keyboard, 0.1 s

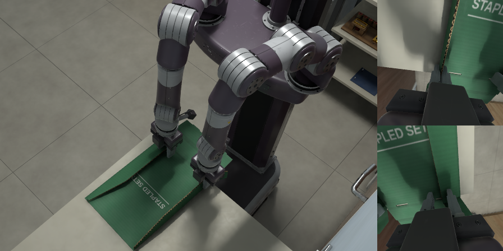R -5 1302 755, 0 100 1, -70 -1 71, 34. L 118 1299 638, 0 100 0, -70 0 71, 7. Base. Camera 2192, 4 84 55, 100 -5 0

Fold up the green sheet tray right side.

R> x1 L> x2
